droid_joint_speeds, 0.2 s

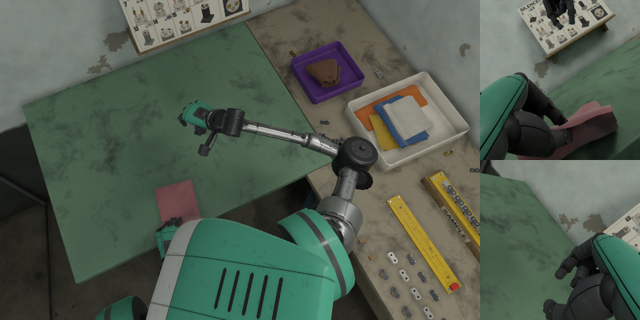R joints 61 54 -60 114 51 -52 29, 536 -111 1026, 22 13 -97, 84 49 26, 16, tips 15 25 124, 15 69 125, 7 44 74, -10 40 66, -21 39 59. L joints -8 49 -57 130 -69 -43 96, 322 39 876, 59 -31 -74, -72 21 -66, 0, tips 15 -39 125, 16 -54 126, 6 -44 64, -10 -41 57, -21 -41 52. Torso joints 312. Base. Camera -14 -11 2042, 35 -17 -92, -44 -90 0

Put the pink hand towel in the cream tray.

[0.00, 0.00, 0.00, 0.00, 0.00, 0.00, 0.00, 0.83, 0.000, 0.000, 0.000, 0.000, 0.000, 0.000, 0.000, 0.000, 0.000, 0.000, 0.000, 0.000, 0.000, 0.000, 0.000, 0.32, -0.02, 0.09, 0.28, 1.20, -0.15, -0.87, 1.00, 0.004, -0.005, -0.005, 0.000, 0.000, 0.000, 0.000, 0.000, -0.005, 0.000, -0.004, -0.009, 0.000, 0.000, 0.000, 0.000, 0.000, 0.000, 0.00]
